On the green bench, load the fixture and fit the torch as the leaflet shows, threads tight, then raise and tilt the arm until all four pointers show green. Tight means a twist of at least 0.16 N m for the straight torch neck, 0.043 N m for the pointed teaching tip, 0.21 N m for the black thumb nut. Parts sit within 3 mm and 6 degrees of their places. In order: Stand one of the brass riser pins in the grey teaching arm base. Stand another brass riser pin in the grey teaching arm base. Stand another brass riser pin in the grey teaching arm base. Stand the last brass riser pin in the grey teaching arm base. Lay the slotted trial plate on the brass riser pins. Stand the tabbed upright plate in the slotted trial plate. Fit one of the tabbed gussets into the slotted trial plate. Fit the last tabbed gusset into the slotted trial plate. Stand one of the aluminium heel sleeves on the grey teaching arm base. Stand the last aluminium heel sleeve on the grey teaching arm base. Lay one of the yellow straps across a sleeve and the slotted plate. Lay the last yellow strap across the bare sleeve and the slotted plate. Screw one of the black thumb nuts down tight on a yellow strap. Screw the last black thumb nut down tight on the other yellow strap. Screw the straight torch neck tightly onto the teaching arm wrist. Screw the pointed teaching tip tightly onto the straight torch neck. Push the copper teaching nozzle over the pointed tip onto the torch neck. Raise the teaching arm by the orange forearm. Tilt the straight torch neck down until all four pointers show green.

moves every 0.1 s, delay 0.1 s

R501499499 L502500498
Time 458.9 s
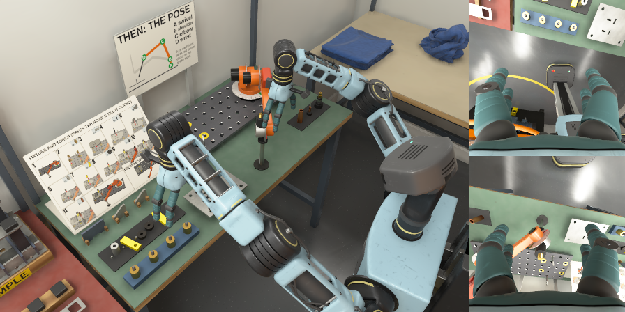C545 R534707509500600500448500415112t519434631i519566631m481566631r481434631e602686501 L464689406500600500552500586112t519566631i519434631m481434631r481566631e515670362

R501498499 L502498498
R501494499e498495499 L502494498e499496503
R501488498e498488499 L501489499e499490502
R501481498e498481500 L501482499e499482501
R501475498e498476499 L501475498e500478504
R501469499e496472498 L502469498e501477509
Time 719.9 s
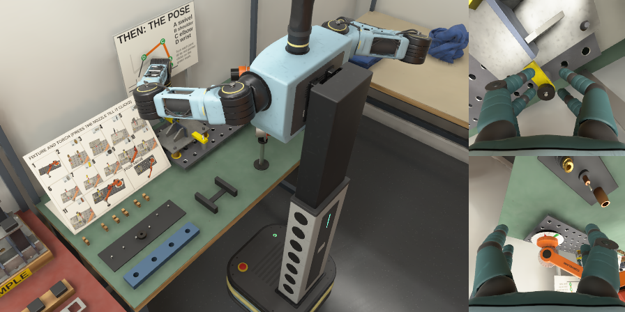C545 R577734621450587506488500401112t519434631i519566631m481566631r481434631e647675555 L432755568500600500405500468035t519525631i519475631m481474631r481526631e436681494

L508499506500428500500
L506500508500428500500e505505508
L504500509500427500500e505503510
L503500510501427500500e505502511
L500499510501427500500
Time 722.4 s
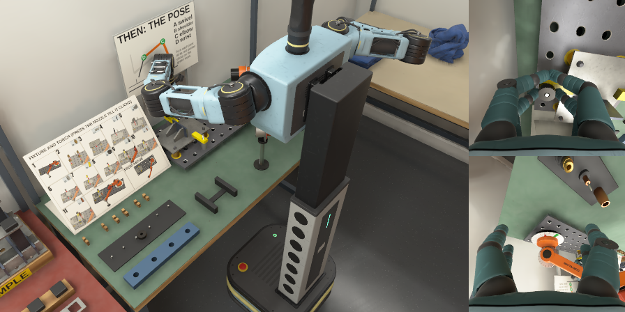C545 R577734621450587506488500401112t519434631i519566631m481566631r481434631e647675555 L433755577500600500578500438000t519508626i519497624m481481631r481520631e441685502

L505499489500569500500
L504499488500572500500m500535479e494495491
L501499487500573500500e493492491
L499499487500573500500
L496499487499573500500
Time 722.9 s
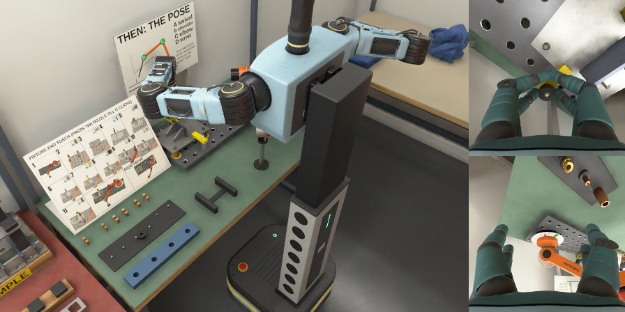C545 R577734621450587506488500401112t519434631i519566631m481566631r481434631e647675555 L435755572499600501490501401000t519508626i519497624m481481631r481520631e438683498

L494499489499573500500
L492499490500573500500
L490499492500574500500e497494496
L489499494500574500500
L488499497500573501500
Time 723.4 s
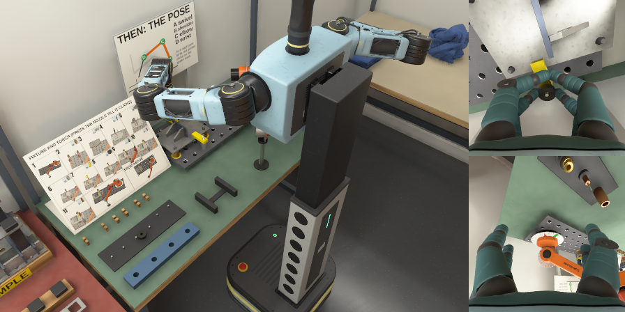C545 R577734621450587506488500401112t519434631i519566631m481566631r481434631e647675555 L432755568500600500407500462000t519508626i519497624m481481631r481519631e436682494

L488499499500573501500
L488499502500573501500
L489499504500573500500e503497508
L492499504500560500500e503497508
L495499503501538500500e501496505
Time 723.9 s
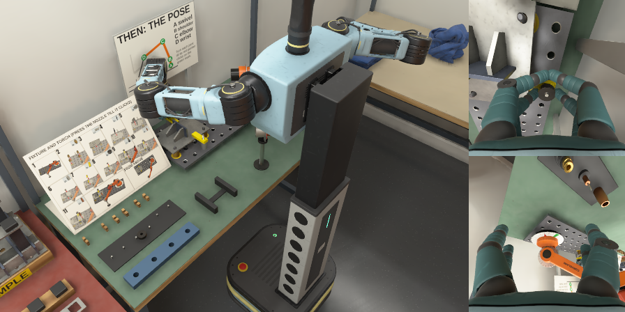C545 R577734621450587506488500401112t519434631i519566631m481566631r481434631e647675555 L428755569500600500422501563000t519508626i519497624m481481631r481519631e437681495

Le500498501
hold
hold
hold
L500499499500499500500m500535480r500465480
L500499499500498500500t500495498i500509496m500528486r500472486
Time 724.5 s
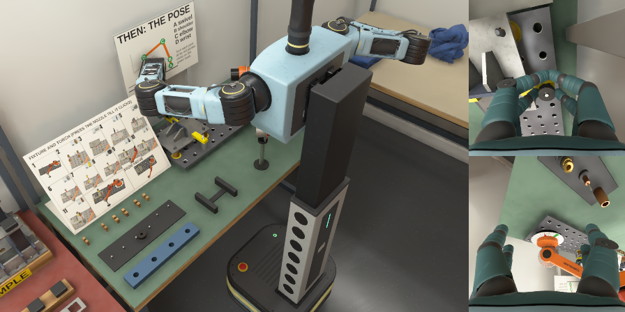C545 R577734621450587506488500401112t519434631i519566631m481566631r481434631e647675555 L427755570500600500439500579000t519508626i519497624m481481631r481519631e437680497

L500499498500495500500t500507503i500493504m500511496r500489496
L501499498500490500500t500516505i500480507m500496500r500504500
L504499496500471500500t500517504i500478506m500494500r500507500
L507499494500450500500m500494500r500507500
L510499493500435500500t500505501m500495500
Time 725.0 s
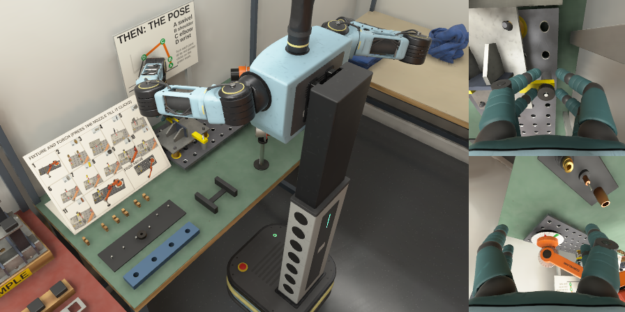C545 R577734621450587506488500401112t519434631i519566631m481566631r481434631e647675555 L427755569500600500424500565026t519523631i519481630m481476631r481523631e437680496

L511500494500429500500m500498500r500502500e498500495
L511500497500428500500m500501500
L511499500500428500500m500501500r500499500
L511500502500428500500
L511500504500427499500
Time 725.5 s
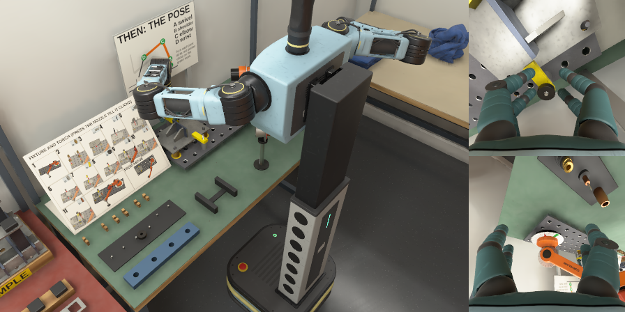C545 R577734621450587506488500401112t519434631i519566631m481566631r481434631e647675555 L432755568499600500405500468034t519525631i519475631m481474631r481526631e436681494

L509499507500427499500e504503507
L507500508500427500500e505503509
L504499509500428500500e505502511
L503500510500428500500e506504510
L500499510501427500500e506504510
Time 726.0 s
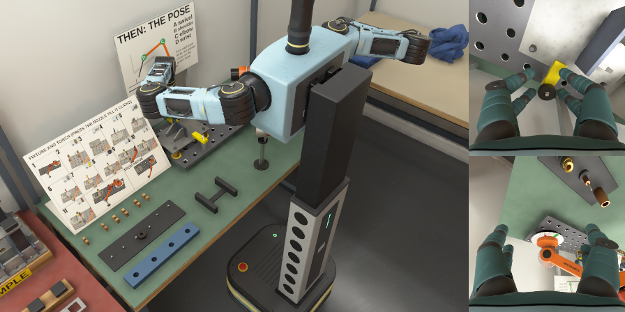C545 R577734621450587506488500401112t519434631i519566631m481566631r481434631e647675555 L435755572500600500483500402034t519525631i519475631m481474631r481526631e438683497

L498499510501427500500e506503510
L495499509501427500500
L493500507500432500500
L494500504500452500500
L497500501500474500500
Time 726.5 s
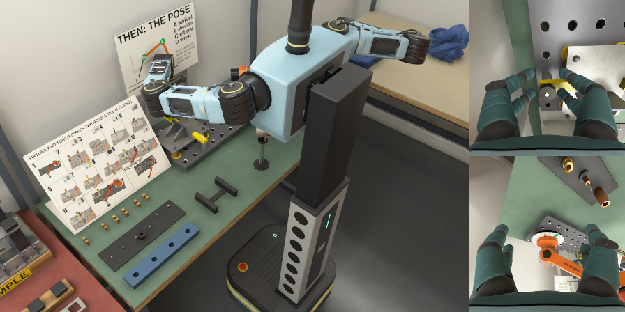C545 R577734621450587506488500401112t519434631i519566631m481566631r481434631e647675555 L433755576500600500576500435034t519525631i519475631m481474631r481526631e441684501

hold
hold
hold
L500499499
Lt500488500i500512500m500512500r500489500
L500499499501501500500
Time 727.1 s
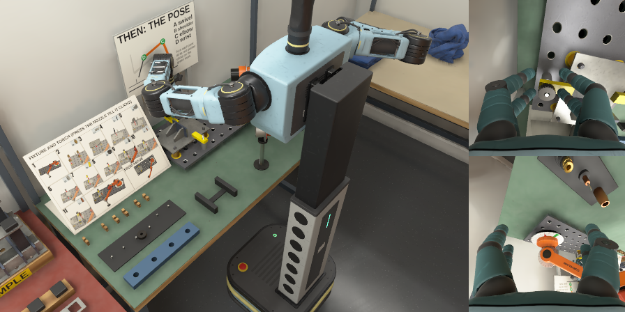C545 R577734621450587506488500401112t519434631i519566631m481566631r481434631e647675555 L433755577500600500585500447034t519525631i519475631m481474631r481526631e441685502

Lt500492500m500511500r500489500
L500499498500501500500t500497498i500506497m500508497r500492497
L500500498500501500500t500491494i500516491m500521490r500478490
Lt500484491i500524485m500531483r500469483
L501500499500502500500t500484491i500524485m500533481r500466481
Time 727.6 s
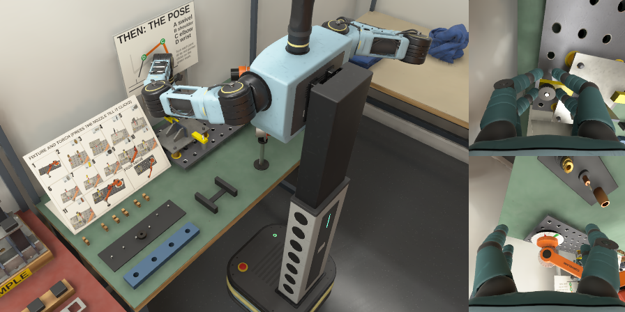C545 R577734621450587506488500401112t519434631i519566631m481566631r481434631e647675555 L433755577500600500584500446008t519513629i519489629m481480631r481520631e441685502

L501499498500503500500m500535480r500465480
L502499497500516501500t500489494m500535480r500464480
L504499494500537501500m500535479r500464479
L506499491500557500500e495496493
L505499489500568500500e494494491
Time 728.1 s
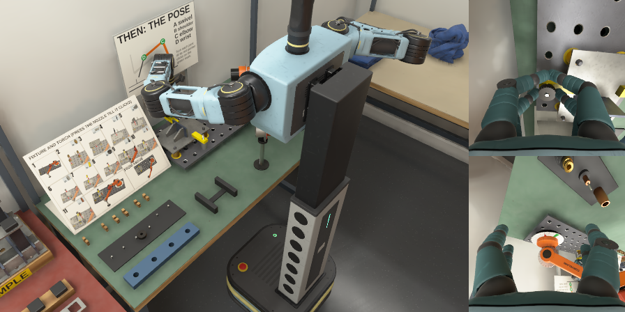C545 R577734621450587506488500401112t519434631i519566631m481566631r481434631e647675555 L434755576500600500574500432000t519507626i519497624m481481631r481520631e441685501

L504499488500572500500e494495490
L501499487500573500500e494495490
L499499487500574500500e494495490
L496499487500574500500e494494491
L494499489500573500500
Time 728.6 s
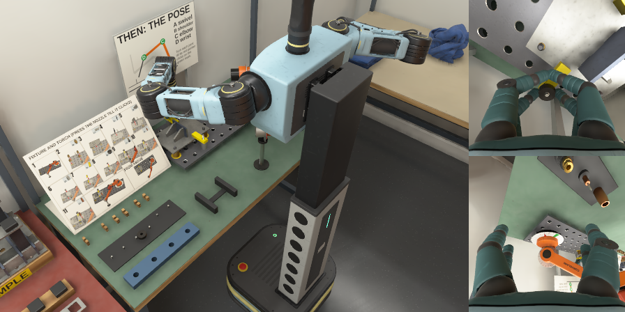C545 R577734621450587506488500401112t519434631i519566631m481566631r481434631e647675555 L435755572500600501479500402000t519507626i519497624m481481631r481519631e438683497

L492499490500573500500
L490499492500573500500
L489499494500573501500
L488499497500573501500e499495502
L488499500500573501500e500494504
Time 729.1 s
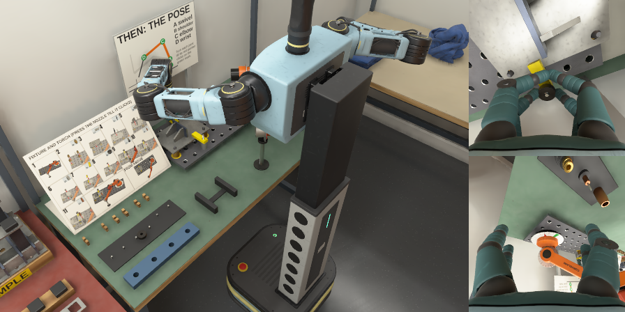C545 R577734621450587506488500401112t519434631i519566631m481566631r481434631e647675555 L432755568500600501404500472000t519507626i519497624m481481631r481519631e436682494

L489499502500574501500e501494507
L489499505500574501500
L492499505500561500500
L495499503500537500500
L498499501501516500500i500517490r500465480
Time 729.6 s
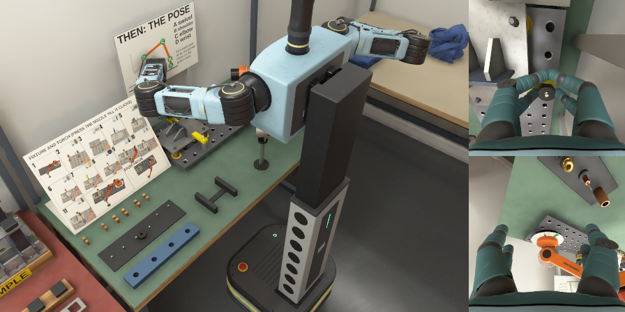C545 R577734621450587506488500401112t519434631i519566631m481566631r481434631e647675555 L427755569500600500428500570000t519507626i519497624m481481631r481519630e437680496

hold
hold
hold
L500499499500499501500
L501499499500498501500t500494497i500509494m500528485r500472486
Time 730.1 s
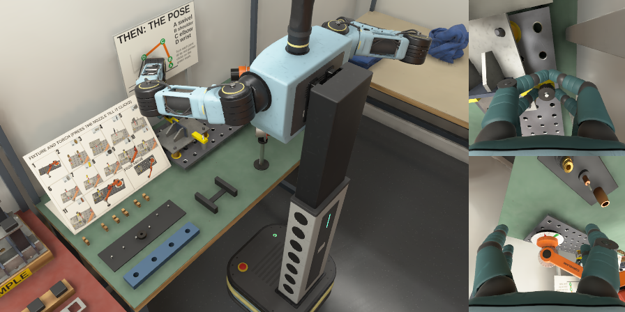C545 R577734621450587506488500401112t519434631i519566631m481566631r481434631e647675555 L427755570500600500439500579000t519507626i519497625m481481631r481519630e437680496

L501499498500495500500t500507503i500493503m500511496r500489496
L501499498500490500500t500516505i500480506m500496500r500504500
L504499496500471500500t500517504i500478506m500494500r500507500
L507499494500450500500m500494500r500507500
L510499493500435500500m500495500r500505501e498501493
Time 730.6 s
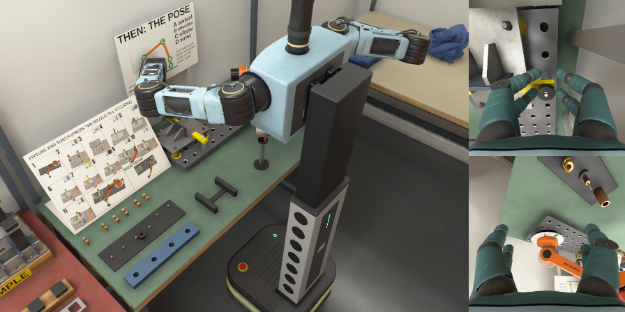C545 R577734621450587506488500401112t519434631i519566631m481566631r481434631e647675555 L427755570499600500424500565026t519522631i519481630m481476631r481523631e437680496

L511500494500429500500m500498501r500502501e498499496
L511500497500428500500m500500501
L511500500500428499500m500501500r500499500
L511500503501428499500
L511499504501427500500
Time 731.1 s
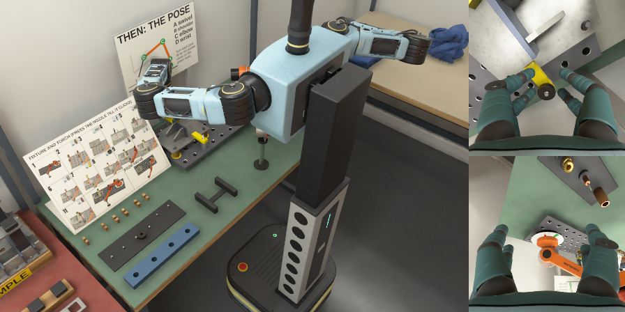C545 R577734621450587506488500401112t519434631i519566631m481566631r481434631e647675555 L432755569500600500405500468035t519526631i519475631m481474631r481526631e436681494

L509499506500427500500e504503507
L507500508500427500500e505502509
L504500509500427499500e506504511
L503500510501428500500e506505510
L500499510501428500500e506505510
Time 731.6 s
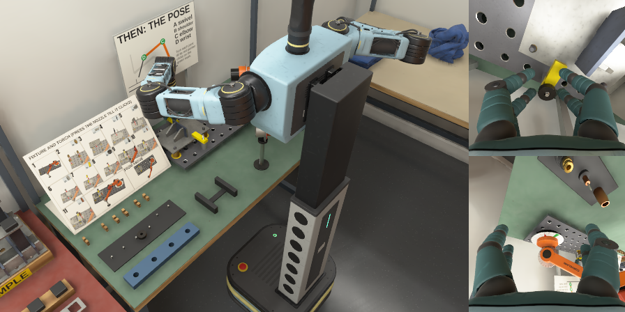C545 R577734621450587506488500401112t519434631i519566631m481566631r481434631e647675555 L435755572500600500483500401035t519526631i519475631m481474631r481526631e438683497

L498499510501428500500e506504510
L495499509501427500500e506503510
L493500507500431500500e506503509
L494500504500451500500
hold
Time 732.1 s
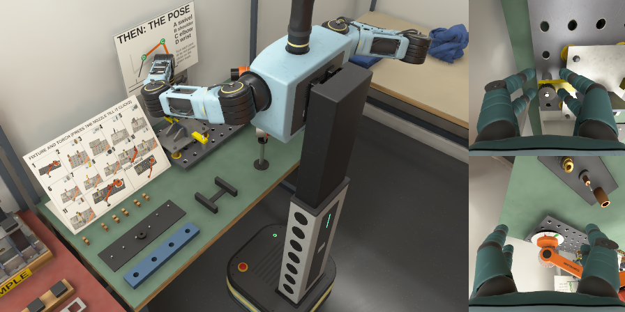C545 R577734621450587506488500401112t519434631i519566631m481566631r481434631e647674555 L434755576500600500576500436035t519526631i519475631m481474631r481526631e441684501

hold
hold
hold
Lt500495500i500505500m500506500r500494500
Lt500489500i500511500m500512500r500488500
Lt500489500i500511500m500512500r500488500
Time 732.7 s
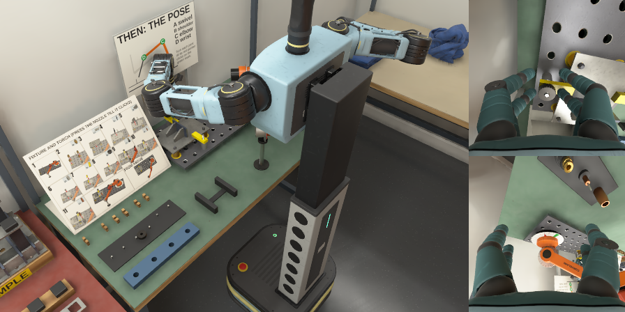C545 R577734621450587506488500401112t519434631i519566631m481566631r481434631e647675555 L433755577500600500584500446033t519525631i519475631m481475631r481525631e441685502

Lt500499499i500503499m500504498r500496498
L501499498501501500500t500495497i500511495m500515493r500484493
Lt500488493i500522488m500528485r500471485
L501499498500502500500t500481490i500530482m500536479r500463479
L501499498500506500500i500522486r500464479
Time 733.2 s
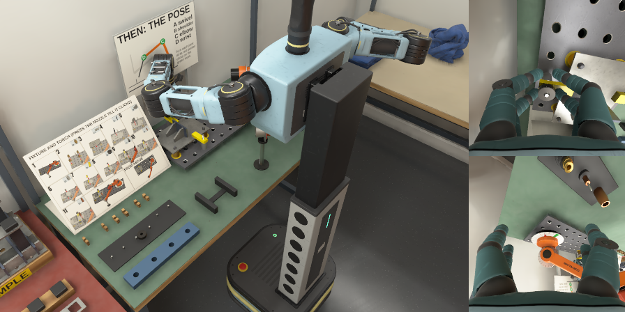C545 R577734621450587506488500401112t519434631i519566631m481566631r481434631e647675555 L433755577500600500584500446006t519513628i519491627m481480631r481520631e441685502

L503499496500526500500t500491495i500514491
L505499493500548500500
L506499490500565500500e495495492
L505499488500571501500e494495491
L502499487500573500500e494495490
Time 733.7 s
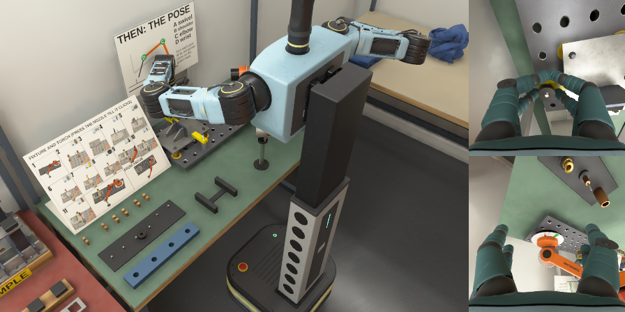C545 R577734621450587506488500401112t519434631i519566631m481566631r481434631e647675555 L435755575500600500551500414000t519508626i519498623m481481630r481519631e440685500

L500499487500573500500e494495491
L497498487500573500500e494494491
L495499488500573500500e495495492
L493499490500573501500e496495494
L491499491500573501500
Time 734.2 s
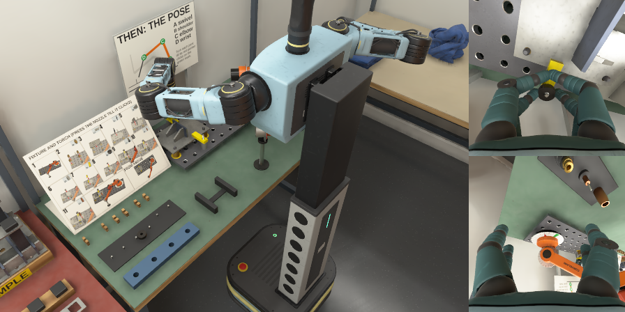C545 R577734621450587506488500401112t519434631i519566631m481566631r481434631e647675555 L435755570500600501449501414000t519508626i519498623m481481630r481519630e437682495

L490499493500573501500
L489499496499573501500
L489499498500574501500
L489499501500574501500e500494505
L489499503500574500500
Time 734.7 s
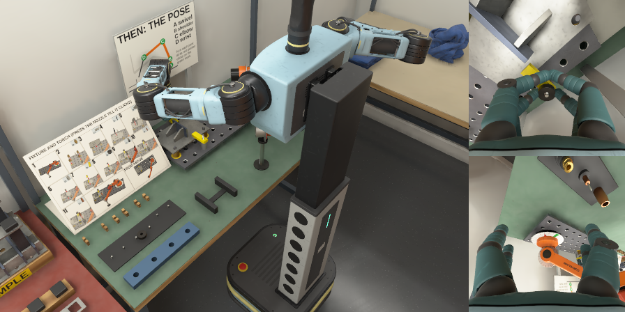C545 R577734621450587506488500401112t519434631i519566631m481566631r481434631e647674555 L430755568500600500400500504000t519508626i519498623m481481630r481519630e436681494

L491498505500569501500
L494498504500549500500
L497499502500526501500
hold
hold
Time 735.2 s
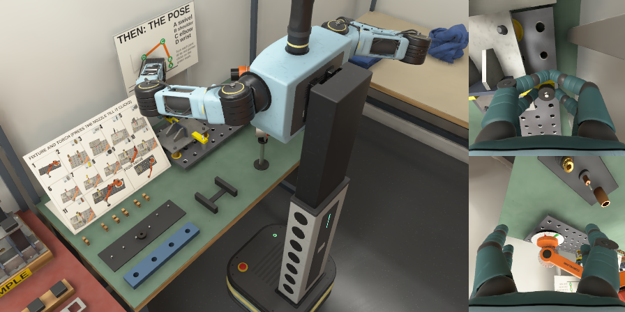C545 R577734621450587506488500401112t519434631i519566631m481566631r481434631e647675555 L427755570500600500437500578000t519508626i519498623m481481630r481519630e437680497

L500499499501500500500
hold
hold
L501498498500499500500t500492497i500512493m500533482r500467482
L501498498500498500500t500500501i500501499m500522490r500478490
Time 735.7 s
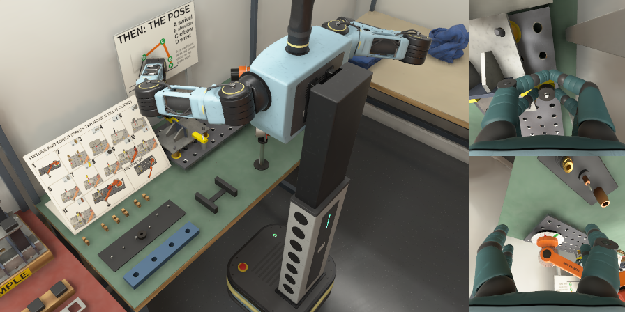C545 R577734621450587506488500401112t519434631i519566631m481566631r481434631e647675555 L427755570500600500439500579000t519508626i519498623m481481630r481519630e437680496

L501498498500495500500t500511505i500485506m500503499r500496499
L502499497500490500500t500516505i500477508m500494501r500506501
L504499496500471500500t500515504i500479507m500493501r500507501
L507499494501451500500r500507500
L510500494501436499500i500494501r500504500e498501494
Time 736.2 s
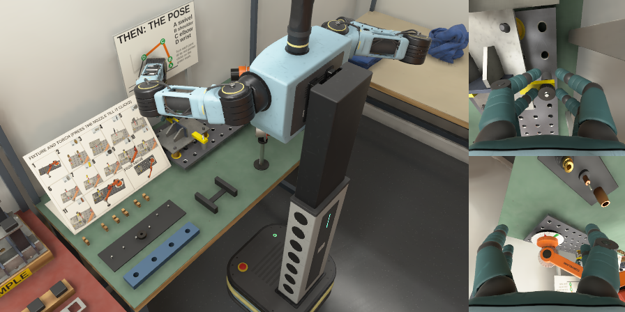C545 R577734621450587506488500401112t519434631i519566631m481566631r481434631e647675555 L427755569499600500429500570025t519522631i519481630m481477631r481523631e437680496

L511500495500430499500m500499500r500501500e499501495
L511500497500428499500r500499500e500501499
L511500499500427499500m500501500e500501501
L511499502500427500500
L510499504500427500500
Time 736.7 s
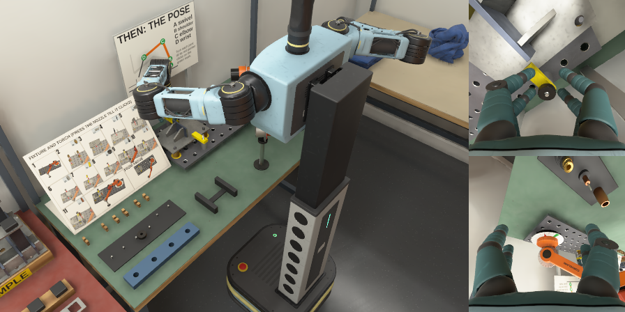C545 R577734621450587506488500401112t519434631i519566631m481566631r481434631e647675555 L432755568500600500402500478034t519525631i519475631m481474631r481526631e436681494

L509499507500427499500
L507500508500428499500
L504500509500428499500e506505510
L503500510500428500500e506503511
L500499510500427500500e506502511
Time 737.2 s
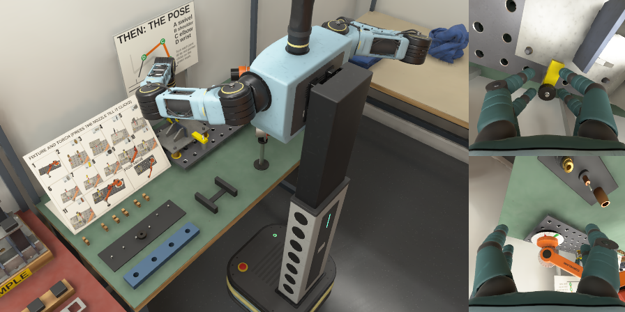C545 R577734621450587506488500401112t519434631i519566631m481566631r481434631e647675555 L435755572500600500472500404034t519525631i519475631m481475631r481526631e438683497

L498499510501427500500e506504510
L495499508501428500500e505503509
L493499507501432500500
L495500504500451500500
hold
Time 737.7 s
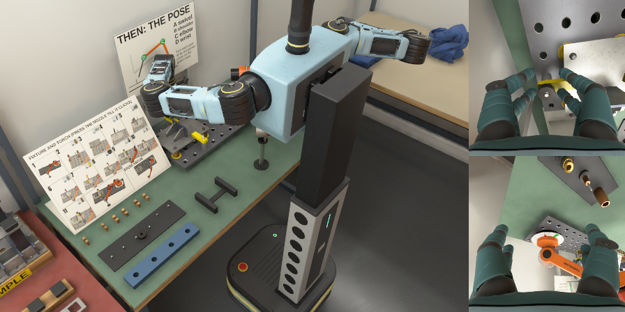C545 R577734621450587506488500401112t519434631i519566631m481566631r481434631e647675555 L434755576500600500570500429034t519525631i519475631m481475631r481526631e440684501

hold
hold
hold
Lt500493500i500506500m500506500r500494500
Lt500488500i500512500m500512500r500488500
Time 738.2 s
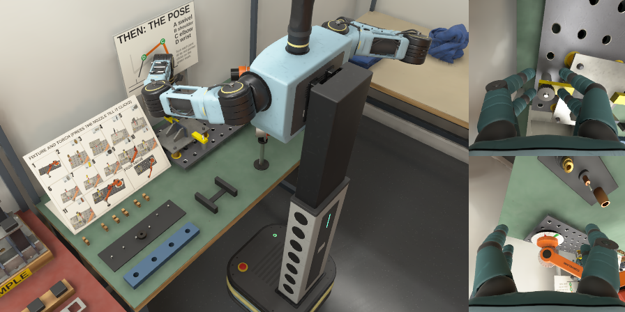C545 R577734621450587506488500401112t519434631i519566631m481566631r481434631e647675555 L433755577500600500584500446034t519525631i519475631m481475631r481526631e441685502

Lt500491500i500509500m500509500r500491500
L500499498500501501500t500495498i500509497m500510497r500491497
Lt500491494i500518490m500523489r500479490
L500500498500502500500t500483490i500528483m500534481r500468482
Lt500484491i500525484m500536480r500466481
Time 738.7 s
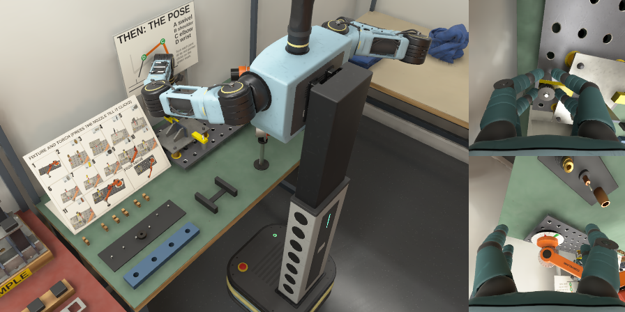C545 R577734621450587506488500401112t519434631i519566631m481566631r481434631e647675555 L433755577499600500584501446003t519511628i519492627m481480631r481519631e441685502

L501499498500506500500i500517489m500536479r500466480
L503499495500526500500i500515491r500465480
L505499492500548500500
L506499490500565500500e495497491
L505499488500571500500i500515490e494494491
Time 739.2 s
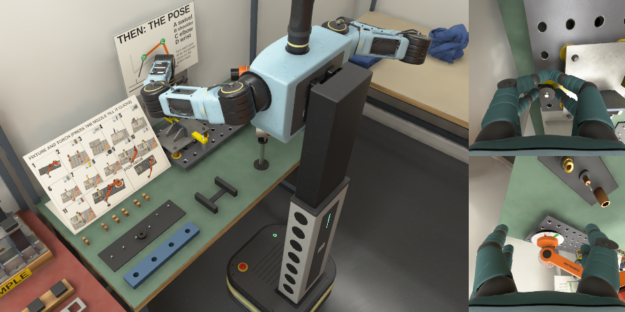C545 R577734621450587506488500401112t519434631i519566631m481566631r481434631e647675555 L434755576500600500560500420000t519508626i519498624m481480631r481519631e440685501

L502499487500573500500e494495490
L500499487500573500500e494494490
L497499487500573500500e494495491
L495499488500573500500e495495492
L493499490500573500500e496495493
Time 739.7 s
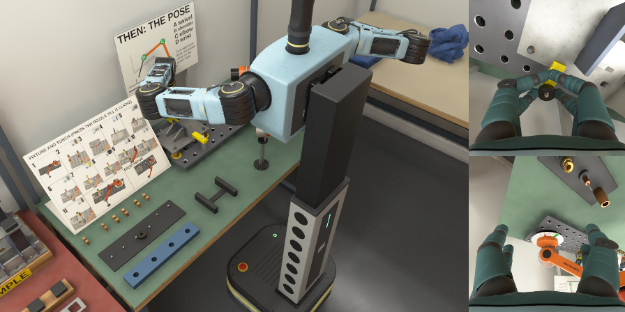C545 R577734621450587506488500401112t519434631i519566631m481566631r481434631e647675555 L435755571500600501459500409000t519508626i519498624m481480631r481519631e438683496

L491499491500573500500
L490499493500573501500
L489499496500574501500
L489499499500574501500
L489499501500574501500e501497505
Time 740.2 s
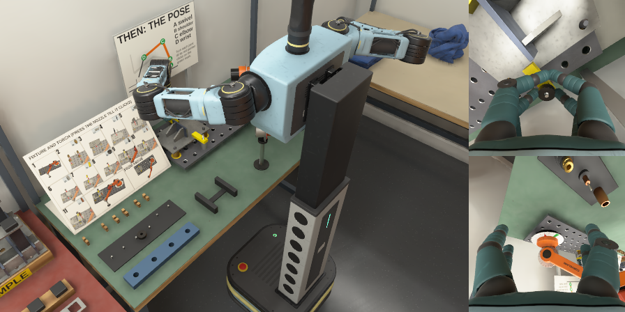C545 R577734621450587506488500401112t519434631i519566631m481566631r481434631e647675555 L431755568500600500400500494000t519508626i519498624m481480631r481519631e436681494

L490499503500573501500e502496507
L491499505500569501500e502494509
L494499504500549501500e502497507
L498499502500526500500
hold
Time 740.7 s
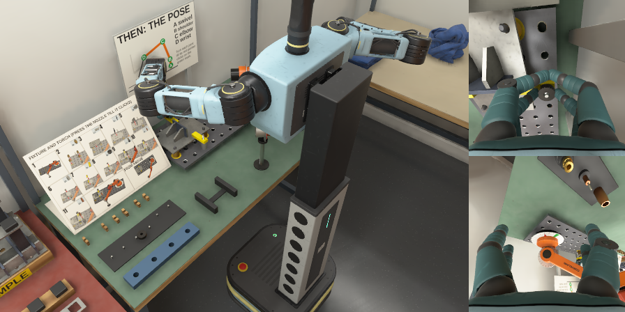C545 R577734621450587506488500401112t519434631i519566631m481566631r481434631e647675555 L427755570500600500436500576000t519508626i519498624m481481631r481519631e437680496

L500499499501502500500
hold
hold
hold
L501499499500499500500t500492496i500512493m500532482r500468483
L501499498500498500500t500502501i500499501m500519492r500482492
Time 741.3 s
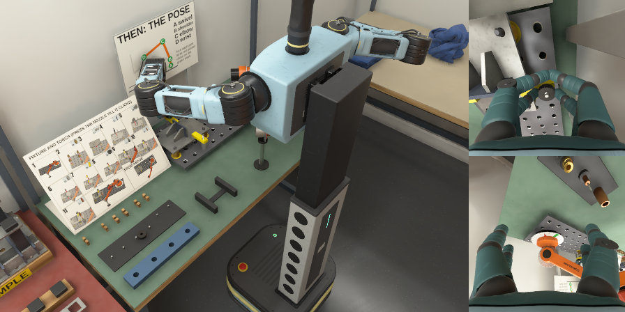C545 R577734621450587506488500401112t519434631i519566631m481566631r481434631e647675555 L427755570500600500439499579000t519508626i519498624m481481631r481519631e437680496

L502499498500496500500t500513504i500483506m500501499r500500499
L502499497500490500500t500517505i500477507m500494500r500506500
L505499496500471500500m500493501r500507501
L507499494500450500500m500493501
L509499494500435500500m500497500r500503500e498500495
